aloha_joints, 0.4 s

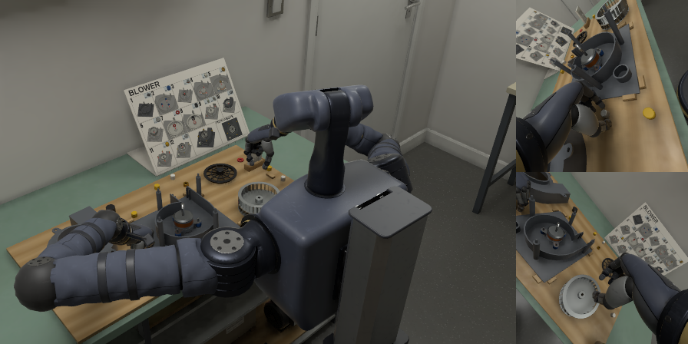R joints 57 50 -40 129 62 -92 37, 469 -170 184, 0 0 -100, 91 41 0, 14, tips 15 27 124, 16 67 126, 6 44 74, -10 41 66, -21 39 60. L joints 92 66 -113 113 95 -35 -21, 470 216 28, 0 0 -100, -49 87 0, 14, tips 15 -26 125, 15 -67 126, 6 -43 75, -10 -40 66, -22 -39 60. Torso joints 633. Base. Camera -538 649 1050, 64 -52 -57, -62 -79 2
[1.604, 1.144, -1.971, 1.965, 1.666, -0.603, -0.368, 0.15, 0.015, -0.026, 0.125, 0.015, -0.067, 0.126, 0.006, -0.043, 0.075, -0.010, -0.040, 0.066, -0.022, -0.039, 0.060, 0.988, 0.871, -0.705, 2.246, 1.078, -1.604, 0.647, 0.14, 0.015, 0.027, 0.124, 0.016, 0.067, 0.126, 0.006, 0.044, 0.074, -0.010, 0.041, 0.066, -0.021, 0.039, 0.060, 0.633, 0.000, 0.000, 0.000]

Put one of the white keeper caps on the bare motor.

[1.600, 1.140, -1.971, 1.959, 1.668, -0.600, -0.371, 0.03, 0.015, -0.035, 0.124, 0.016, -0.057, 0.125, 0.006, -0.043, 0.075, -0.011, -0.040, 0.066, -0.021, -0.039, 0.059, 0.989, 0.870, -0.705, 2.245, 1.078, -1.604, 0.647, 0.14, 0.015, 0.027, 0.124, 0.015, 0.067, 0.126, 0.006, 0.044, 0.074, -0.010, 0.041, 0.066, -0.021, 0.039, 0.060, 0.633, 0.000, 0.000, 0.000]
